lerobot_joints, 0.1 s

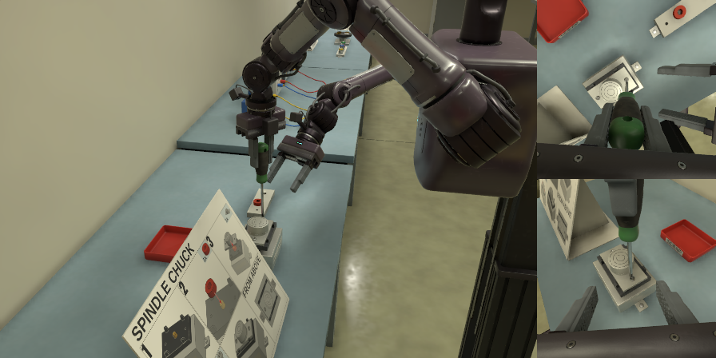R joints 41 72 -63 126 -31 -4 -116, 443 -99 165, 37 70 -61, 88 -47 0, 70. L joints 133 -6 -133 89 -42 43 -31, 484 -43 248, 0 0 -100, -63 -78 0, 31. Torso joints 781. Base. Camera 240 1005 741, 19 -87 -45, -98 -21 0
{"right_j1.pos": 41.0, "right_j2.pos": 72.4, "right_j3.pos": -62.7, "right_j4.pos": 125.8, "right_j5.pos": -30.9, "right_j6.pos": -3.7, "right_j7.pos": -116.3, "right_grip.pos": 64, "left_j1.pos": 132.9, "left_j2.pos": -6.3, "left_j3.pos": -132.7, "left_j4.pos": 89.3, "left_j5.pos": -41.8, "left_j6.pos": 42.8, "left_j7.pos": -31.0, "left_grip.pos": 29, "t1.pos": 781.3, "forward.pos": 0.0, "left.pos": 0.0, "turn_left.pos": 0.0}

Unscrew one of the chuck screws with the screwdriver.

{"right_j1.pos": 40.9, "right_j2.pos": 72.5, "right_j3.pos": -62.7, "right_j4.pos": 125.9, "right_j5.pos": -30.8, "right_j6.pos": -3.7, "right_j7.pos": -116.3, "right_grip.pos": 64, "left_j1.pos": 132.9, "left_j2.pos": -6.6, "left_j3.pos": -132.5, "left_j4.pos": 89.0, "left_j5.pos": -42.0, "left_j6.pos": 43.0, "left_j7.pos": -60.0, "left_grip.pos": 0, "t1.pos": 781.4, "forward.pos": 0.0, "left.pos": 0.0, "turn_left.pos": 0.0}
